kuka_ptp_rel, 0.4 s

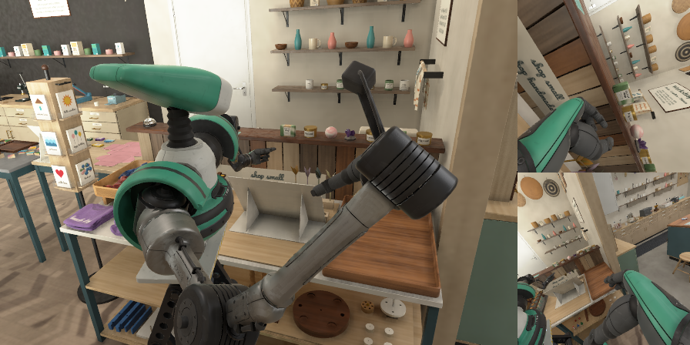R joints 71 58 -10 74 -56 115 -154, 362 -340 698, -47 67 -57, 82 57 0, 96, tips 15 -12 123, 21 106 124, 4 106 125, -13 107 122, -28 104 102. L joints 31 89 -125 52 -50 -66 -39, 170 869 311, 97 17 19, 11 -95 29, 9, tips 15 -30 125, 15 -64 125, 6 -44 74, -10 -40 66, -22 -39 60. Torso joints 445. Base. Camera 281 -825 924, -10 91 -40, 99 9 -5

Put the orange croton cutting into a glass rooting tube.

L: PTP_REL {A1 2.17, A2 -0.72, A3 3.38, A4 -1.39, A5 -14.16, A6 19.88, A7 -17.57}
L: GRIP(9.0)
